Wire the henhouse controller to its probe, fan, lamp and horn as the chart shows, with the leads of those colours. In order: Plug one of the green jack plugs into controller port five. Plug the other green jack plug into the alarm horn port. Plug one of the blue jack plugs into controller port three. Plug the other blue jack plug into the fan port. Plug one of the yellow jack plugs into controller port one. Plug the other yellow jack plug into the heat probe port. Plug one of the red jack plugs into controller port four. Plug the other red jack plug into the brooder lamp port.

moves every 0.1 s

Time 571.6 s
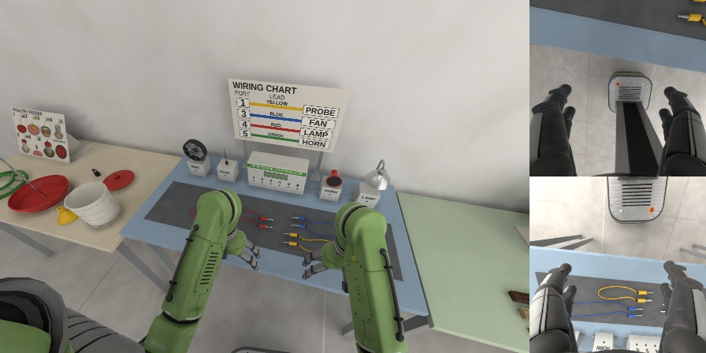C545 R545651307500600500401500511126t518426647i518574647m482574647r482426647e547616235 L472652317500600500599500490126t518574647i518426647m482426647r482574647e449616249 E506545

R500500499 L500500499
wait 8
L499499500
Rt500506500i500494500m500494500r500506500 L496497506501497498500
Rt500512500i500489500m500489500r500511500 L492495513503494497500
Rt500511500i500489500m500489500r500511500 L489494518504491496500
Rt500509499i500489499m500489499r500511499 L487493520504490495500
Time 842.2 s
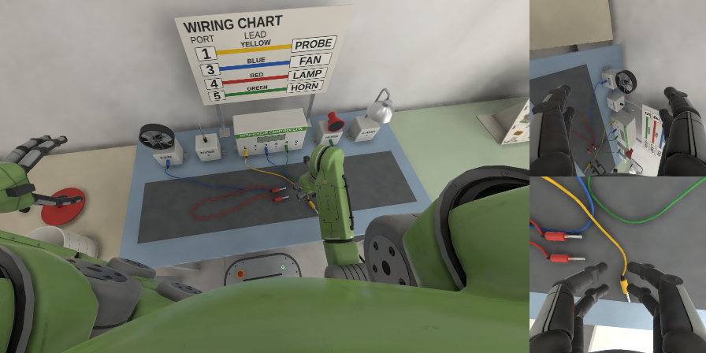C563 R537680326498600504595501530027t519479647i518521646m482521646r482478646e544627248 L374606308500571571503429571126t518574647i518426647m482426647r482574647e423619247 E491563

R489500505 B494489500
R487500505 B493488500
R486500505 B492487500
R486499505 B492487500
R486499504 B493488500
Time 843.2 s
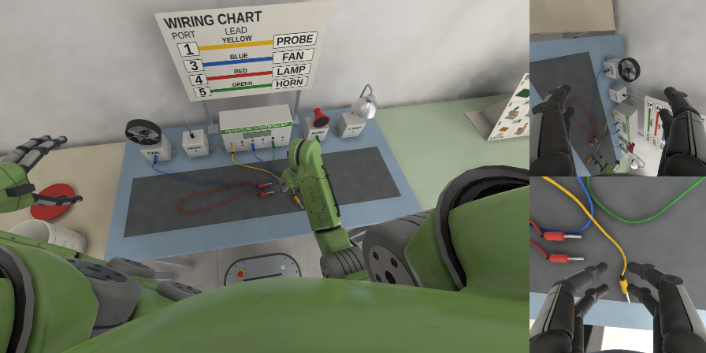C563 R522680332498600504595501530027t519479647i518521646m482521646r482478646e543629256 L374606308500571571503429571126t518574647i518426647m482426647r482574647e423619247 E491563

R493499502 B496494500
R494499501 B497495500
hold
hold
R500500500
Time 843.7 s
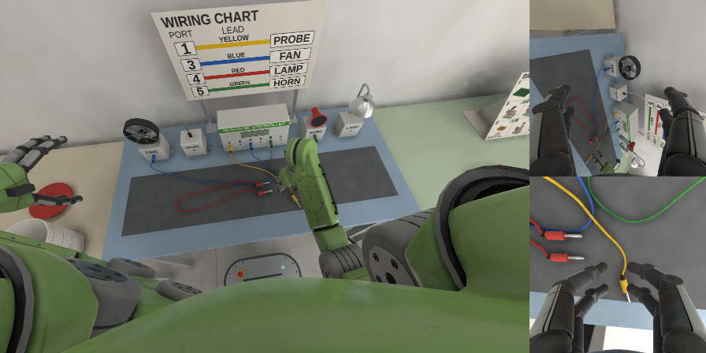C563 R520680332498600504595501530027t519479647i518521646m482521646r482478646e543629257 L374606308500571571503429571126t518574647i518426647m482426647r482574647e424619247 E491563

hold
hold
hold
R503500496501497500500
R506501493502494501500
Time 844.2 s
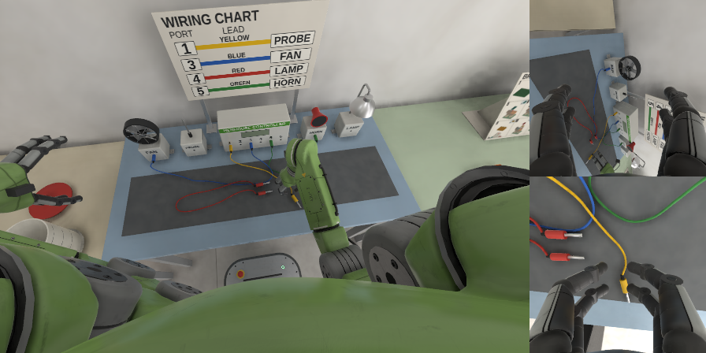C563 R521680331498600505595501533027t519479647i518521646m482521646r482478646e544629256 L374606308500571571503429571126t518574647i518426647m482426647r482574647e424619247 E491563

R507504492504490502500
R507506492505487502500
R506510493505487502500
R504512495505489501500
R503513497503493501500
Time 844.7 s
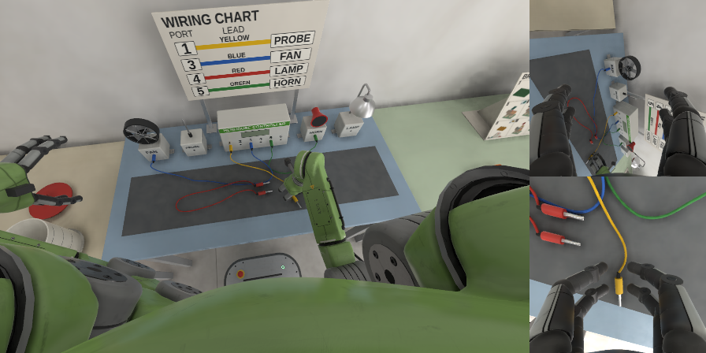C563 R523685329493599512586500551027t519479647i518521646m482521646r482478646e546630248 L374606308500571571503429571126t518574647i518426647m482426647r482574647e424619247 E491563

R502512498
R501512499
R500510499
hold
hold
Rt500503500i500497500m500498500r500502500
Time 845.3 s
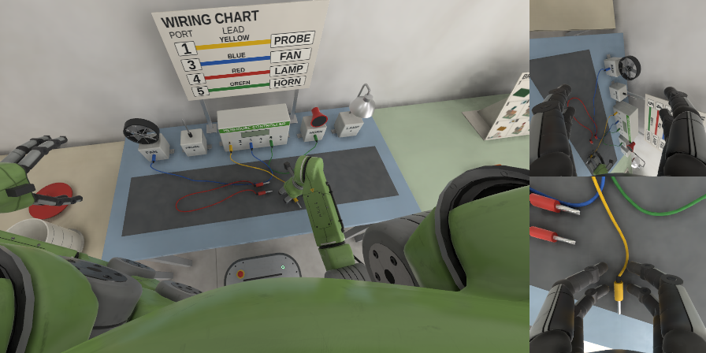C563 R523689329493599512585500552027t519479647i518521646m482521646r482478646e546631247 L374606308500571571503429571126t518574647i518426647m482426647r482574647e424619247 E491563

R501500500t500504499i500496499m500496499r500503499
Rt500512495i500483494m500484494r500516494
Rt500521490i500471486m500470486r500530486
R501499500t500525487i500465480m500465480r500536480
Rt500518491i500476486m500471484r500529484
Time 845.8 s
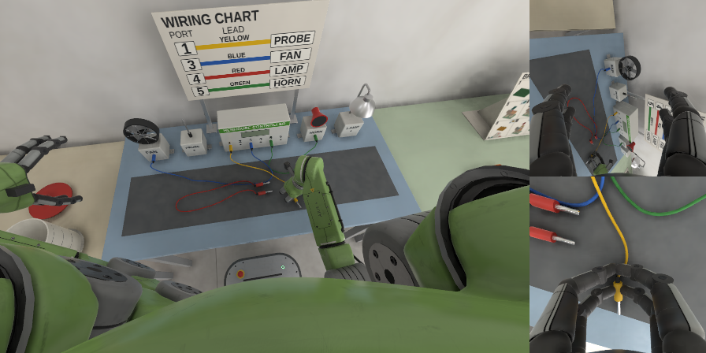C563 R523689329493599512586500552000t519493641i518503640m482510642r482490642e546631247 L374606308500571571503429571126t518574647i518426647m482426647r482574647e424619247 E491563

Rm500472484r500528484
Ri500479488
Ri500478487
Rm500472483
Rt500516491r500529483
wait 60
Rr500528483
Rt499510495i500485492m500479489r500521489
Rt499498501i500502501m500495498r500505498
Rt500488504i500515505m500509503r500491503
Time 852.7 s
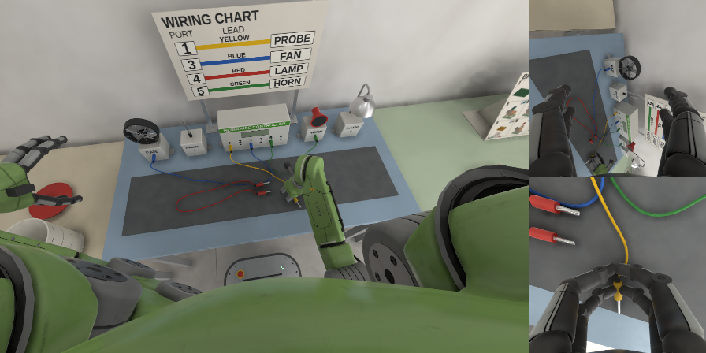C563 R524689329493599512586500552000t518492643i518504641m482510643r482490643e546631247 L374606308500571571503429571126t518574647i518426647m482426647r482574647e424619247 E491563

Rt500487504i500517506m500512504r500488504
Rm500513504r500487504
Rt500495501r500493502
Ri500503500m500503500
Rm500502500
Rm500501500r500499500
